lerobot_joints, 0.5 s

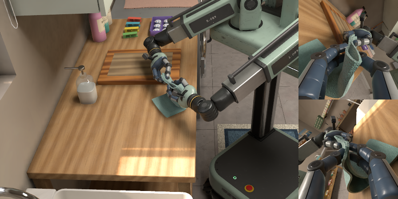R joints 41 64 54 77 -100 22, 486 -235 102, 44 89 -12, 53 -37 -76, 2, tips 0 -11 146, 12 8 148, -12 7 148. L joints -11 68 115 83 -85 28, 502 -170 102, -17 -97 -15, -65 -1 76, 3, tips 0 12 146, 12 -7 148, -12 -8 147. Torso joints 710. Camera 1302 800 1051, -45 -64 -62, -77 63 -9
{"right_j1.pos": 40.5, "right_j2.pos": 64.2, "right_j3.pos": 54.1, "right_j4.pos": 77.1, "right_j5.pos": -99.7, "right_j6.pos": 22.0, "right_grip.pos": 1, "right_thumb_x.pos": 0.0, "right_thumb_y.pos": -11.4, "right_thumb_z.pos": 146.4, "right_index_x.pos": 11.5, "right_index_y.pos": 7.6, "right_index_z.pos": 148.0, "right_middle_x.pos": -11.5, "right_middle_y.pos": 7.4, "right_middle_z.pos": 147.5, "left_j1.pos": -11.2, "left_j2.pos": 68.0, "left_j3.pos": 115.4, "left_j4.pos": 82.6, "left_j5.pos": -85.3, "left_j6.pos": 28.5, "left_grip.pos": 2, "left_thumb_x.pos": 0.0, "left_thumb_y.pos": 12.1, "left_thumb_z.pos": 146.2, "left_index_x.pos": 11.5, "left_index_y.pos": -7.5, "left_index_z.pos": 148.0, "left_middle_x.pos": -11.5, "left_middle_y.pos": -8.3, "left_middle_z.pos": 147.3, "t1.pos": 710.3}

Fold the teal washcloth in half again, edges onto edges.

{"right_j1.pos": 38.5, "right_j2.pos": 66.3, "right_j3.pos": 59.1, "right_j4.pos": 69.4, "right_j5.pos": -94.4, "right_j6.pos": 40.5, "right_grip.pos": 0, "right_thumb_x.pos": 0.0, "right_thumb_y.pos": 0.7, "right_thumb_z.pos": 141.1, "right_index_x.pos": 11.5, "right_index_y.pos": -3.0, "right_index_z.pos": 143.3, "right_middle_x.pos": -11.5, "right_middle_y.pos": -2.1, "right_middle_z.pos": 143.3, "left_j1.pos": -12.4, "left_j2.pos": 69.7, "left_j3.pos": 116.3, "left_j4.pos": 74.0, "left_j5.pos": -79.6, "left_j6.pos": 48.4, "left_grip.pos": 0, "left_thumb_x.pos": 0.0, "left_thumb_y.pos": 0.6, "left_thumb_z.pos": 141.5, "left_index_x.pos": 11.5, "left_index_y.pos": 2.2, "left_index_z.pos": 143.8, "left_middle_x.pos": -11.5, "left_middle_y.pos": 1.1, "left_middle_z.pos": 143.3, "t1.pos": 710.3}
